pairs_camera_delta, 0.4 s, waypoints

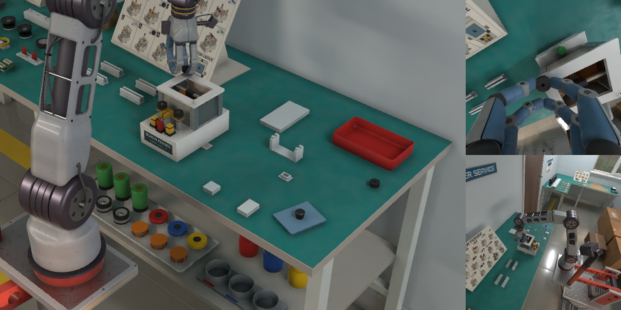R -134 -223 1888, -8 82 57, 37 56 -74, 18, tips 19 -17 146, 18 17 146, -18 5 141, -18 -5 141. Base. Camera 1100, 2 -80 -59

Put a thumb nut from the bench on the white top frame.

position x=-1 y=-3 z=+5 rotation rx=-0.6 ry=+15.3 rz=+11.5 grip=-15 thumb thumb_x=+0 thumb_y=+22 thumb_z=-10 index index_x=+1 index_y=-31 index_z=-16 middle middle_x=+0 middle_y=-18 middle_z=-10 ring ring_x=+0 ring_y=+18 ring_z=-10 | base forward=+0 left=+0 turn_left=+0.0
